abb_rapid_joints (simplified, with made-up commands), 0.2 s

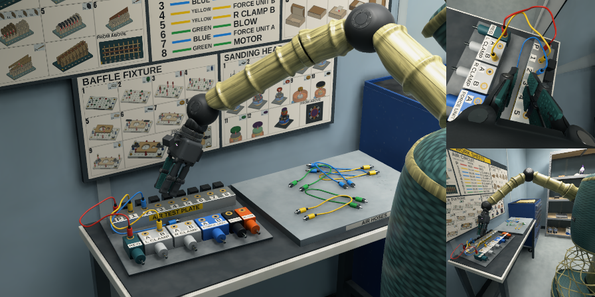R joints 119 8 35 76 -11 -38 118, 903 75 126, 10 48 -87, 98 -20 0, 22. Torso joints 535. Base. Camera -415 921 931, 72 -57 -41, -63 -78 -2
MoveAbsJ [118.5,8.3,35.1,76.4,-10.7,-37.6,118.1], v10, fine, tool0;
g_MoveTo 21.7;
Set_torso [534.6];
Set_base [0.0,0.0,0.0];

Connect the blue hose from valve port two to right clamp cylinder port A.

MoveAbsJ [120.1,2.2,30.9,73.7,-12.5,-42.9,121.8], v150, fine, tool0;
